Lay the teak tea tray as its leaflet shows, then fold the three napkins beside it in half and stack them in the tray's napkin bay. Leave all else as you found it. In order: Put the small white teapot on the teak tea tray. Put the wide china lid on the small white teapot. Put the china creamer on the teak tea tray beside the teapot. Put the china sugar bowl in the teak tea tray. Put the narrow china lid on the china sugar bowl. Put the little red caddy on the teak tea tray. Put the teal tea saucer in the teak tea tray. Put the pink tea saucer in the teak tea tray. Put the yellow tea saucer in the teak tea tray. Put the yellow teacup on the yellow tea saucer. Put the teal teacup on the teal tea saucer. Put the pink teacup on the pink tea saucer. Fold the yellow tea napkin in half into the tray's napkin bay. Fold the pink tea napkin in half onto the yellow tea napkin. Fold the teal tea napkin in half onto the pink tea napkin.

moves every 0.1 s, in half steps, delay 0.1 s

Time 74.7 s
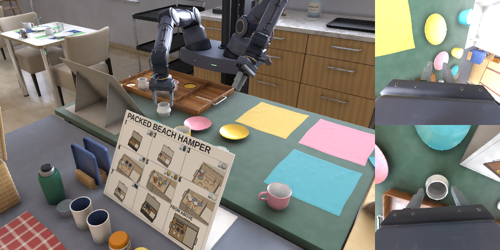C531 R467668575500600500403500523070e474583649 L550641557454577455445436446025e614536619

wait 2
R500496503499500498460
R500496503499500498460
R500498503500500500460
hold
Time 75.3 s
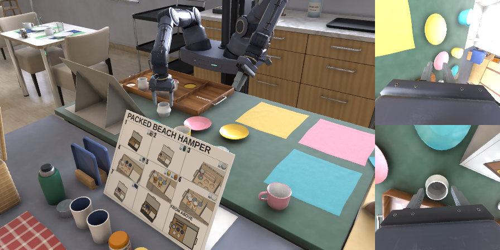C531 R467668575500600500403500523070e474583649 L550641557454577455445436446025e614536619

hold
R500498503500500500460
R500498503500500500490
R500498503500500500490
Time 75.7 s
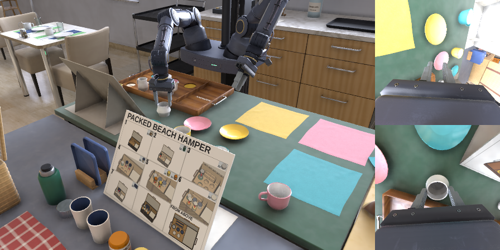C531 R467668575500600501403500523055e474583649 L550641557454577455445436446025e614536619

R500498503500500500490
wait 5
R499488506
R499476508
R499460508
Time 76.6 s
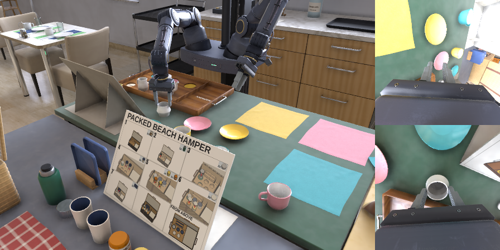C531 R467666575500600501403500523055e474581649 L550641557454577455445436446025e614536619

R499448511
R497436515e487458516
R495430519
R488434523
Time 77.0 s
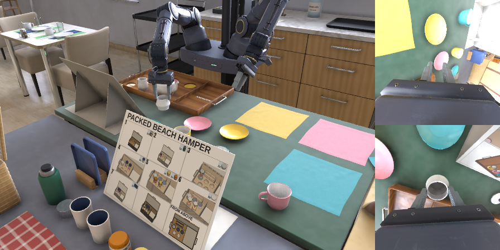C531 R467654578500600500403500523055e472572652 L550641557454577455445436446025e614536619

R480442529500502500500
R470456540500506500500
R461468544500508500500
R453478551500510500500
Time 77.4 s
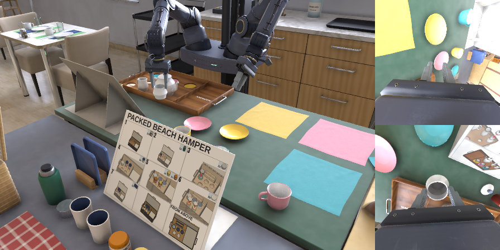C531 R462646583500600500403500526055e467562659 L550641557454577455445436446025e614536619

R449486554500512500500
R446490557500512500500
R444490558500510500500
R444490558500510500500
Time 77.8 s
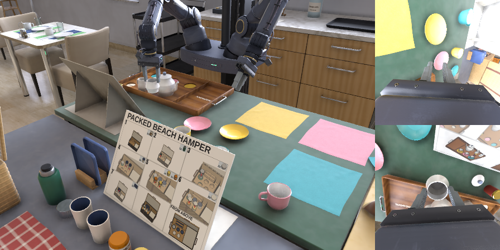C531 R450643595500600500406500534055e460554668 L550641557454577455445436446025e614536619

R444490558500512500500
R446490557500512500500
R446490557500510500500
R445492560500510500500
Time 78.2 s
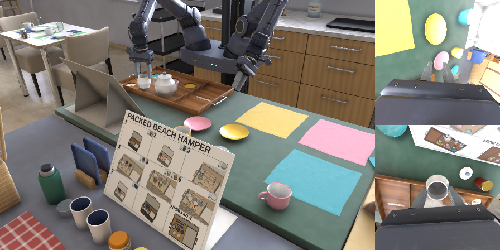C531 R440641605500600500409500541055e455549676 L550641557454577455445436446025e614536619

R448492560500512500500
R454494563500514500500
R458494565500514500500
R463496569500516500500
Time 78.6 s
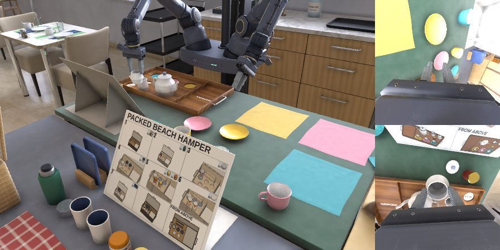C531 R430641618500600500413500549055e451545685 L550641557454577455445436446025e614536619

R465498572500518500500
R470500574500520500500
R472500574500520500500
R474498575500520500500
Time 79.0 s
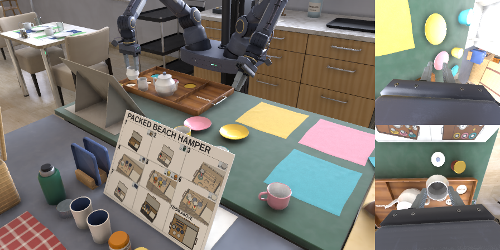C531 R422641634500600500421500561055e449540695 L550641557454577455445436446025e614536619

R472500577500520500500
R471500575500520500500e492486548
R472500574500520500500
R474502573500520500500
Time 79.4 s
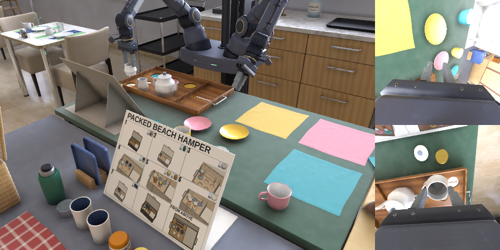C531 R417641647500600500429500570055e448536705 L550641557454577455445436446025e614536619

R477508570500520500500
R481518559500516500500
R485532545500512500500
R490548532
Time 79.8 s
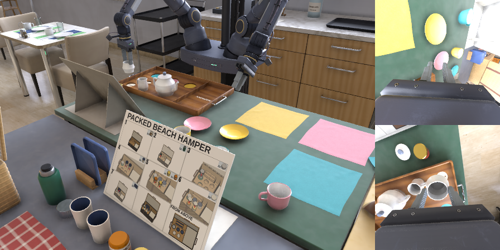C531 R412645661500600499439500580055e447535710 L550641557454577455445436446025e614536619

R495560519
R499560508
R501552504
R503538503
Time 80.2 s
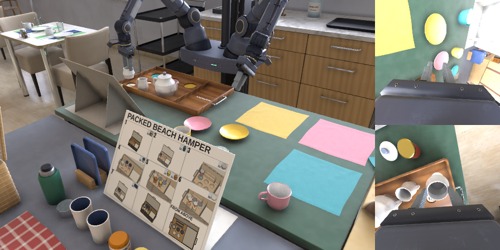C531 R411656663500600499440500580055e443540706 L550641557454577455445436446025e614536619

R503528503
R503514503
R501504502
hold
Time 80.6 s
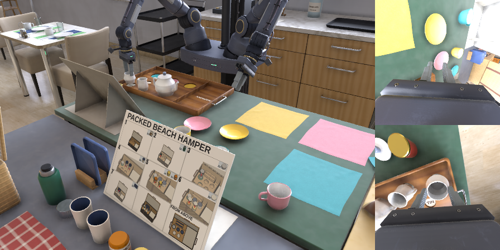C531 R412661663500600499440500580055e442542705 L550641557454577455445436446025e614536619

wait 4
R503498500
hold
hold
hold
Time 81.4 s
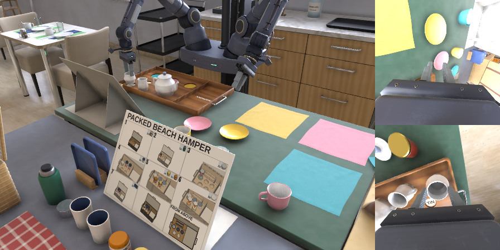C531 R412661663500600499440500580055e442542705 L550641557454577455445436446025e614536619

hold
R500500500
R501502502
R501504502
R501506502
R501506502
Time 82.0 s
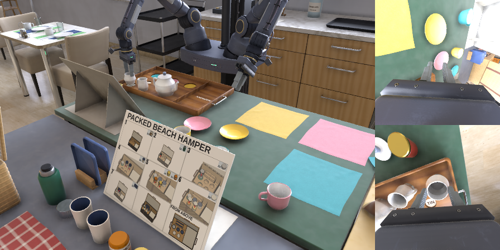C531 R412662663500600499440500580055e441543704 L550641557454577455445436446025e614536619

R501506502
R501506502
R501506502
R501506502
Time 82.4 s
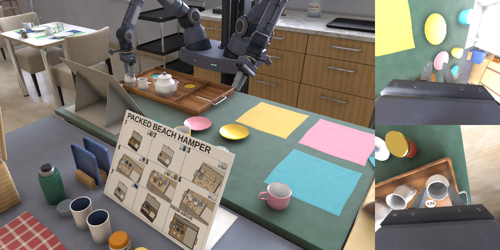C531 R412664663500600499440500580055e441544703 L550641557454577455445436446025e614536619

R501506502
R501506502
R500504503
R500504503
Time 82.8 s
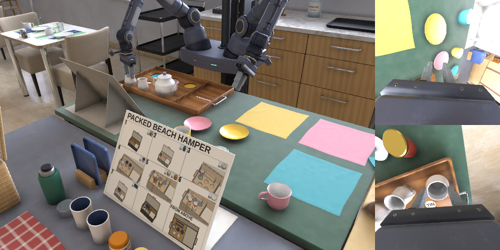C531 R412665663500600499440500580055e440545703 L550641557454577455445436446025e614536619

R501506502
R501506502
R501498502
hold
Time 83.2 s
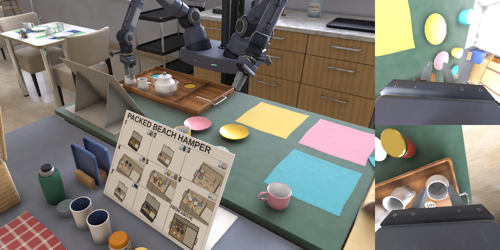C531 R412666663499600500440500580055e440545702 L550641557454577455445436446025e614536619

hold
hold
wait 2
R501498502500502500515
R501500502500502500508
